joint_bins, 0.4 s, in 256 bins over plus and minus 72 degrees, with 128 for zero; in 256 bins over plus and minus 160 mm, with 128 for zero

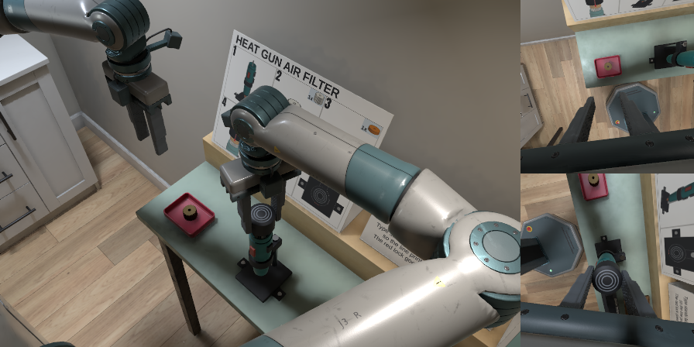R joints 93 35 -91 119 -87 90 -157, 511 -124 240, 0 0 -100, 88 -47 0, 51. L joints 94 36 -81 119 98 -99 75, 509 138 302, 0 0 -100, -15 -99 0, 48. Torso joints 763. Camera 125 -387 923, 53 37 -76, 57 -82 0

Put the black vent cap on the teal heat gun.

126 128 127 128 126 127 128 82 128 128 128 128 128 128 128 95 128
